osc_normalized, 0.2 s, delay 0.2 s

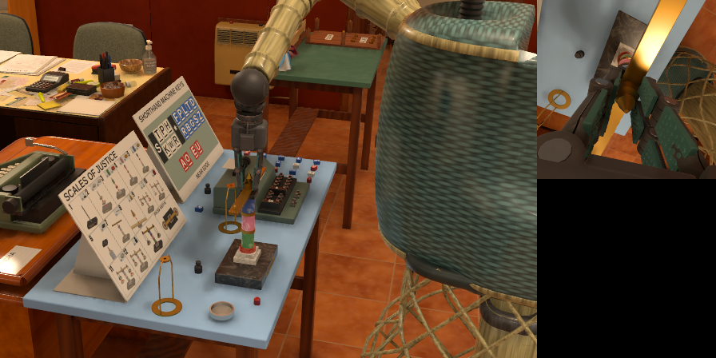R 521 -35 255, -1 1 -100, -95 -31 0, 23. Base. Camera -141 1404 997, 35 -83 -42, -92 -40 3

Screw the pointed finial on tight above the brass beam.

[0.003, -0.003, 0.005, -0.006, -0.012, 0.044, 0.39, 0.000, 0.000, 0.000]
